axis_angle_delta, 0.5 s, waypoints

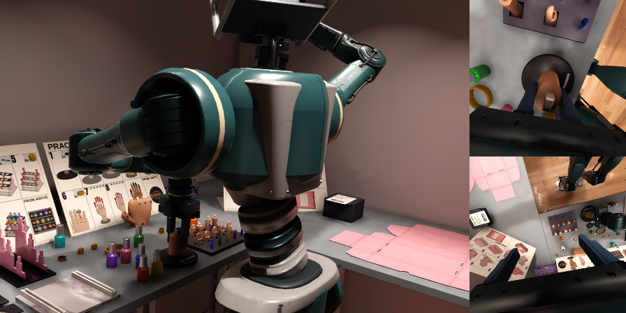R 280 -404 497, 0 0 -100, 0 100 0, 110. L 350 -117 58, 0 0 -100, -100 -1 0, 37. Base. Camera -479 772 527, 58 -79 -18, -79 -60 7

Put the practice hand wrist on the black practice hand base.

right position: 0.0 0.0 0.0
left position: 0.1 -0.1 -1.0; rotation: -0.77 0.35 -0.54 0.3; gripper: 2.5
